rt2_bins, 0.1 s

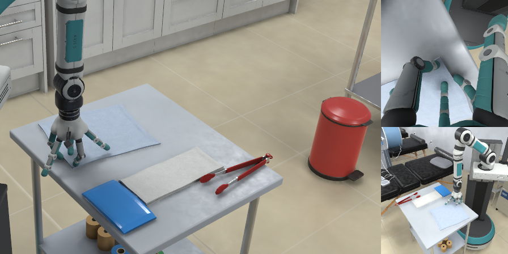R 234 -246 17, 0 0 -100, 70 72 0, 42, tips 0 -29 147, 110 -36 132, 17 23 146, -17 23 147, -109 -36 132. Camera -1278 -594 1179, 83 0 -55, 6 -99 9

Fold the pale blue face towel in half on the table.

0 128 128 127 128 128 128 197 128 131 128 128 128 128 127 127 128 129 126 128 128 128 128
